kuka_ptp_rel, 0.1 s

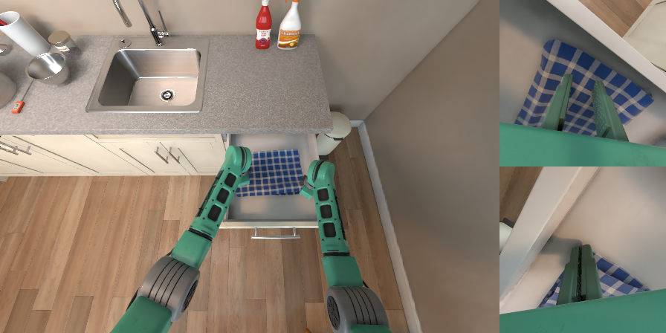R joints 1 -1 25 58 145 102 93, 454 -261 12, -4 -6 -100, -81 59 0, 2. L joints -22 13 27 44 149 100 101, 500 41 54, 0 1 -100, 94 34 1, 30. Torso joints 484. Base. Head 0 69. Camera 256 0 851, 36 0 -93, 0 -100 0

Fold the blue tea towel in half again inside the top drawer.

R: PTP_REL {A1 0.12, A2 0.10, A3 0.04, A4 -0.11, A5 0.02, A6 0.07, A7 -0.65}
R: GRIP(4.3)
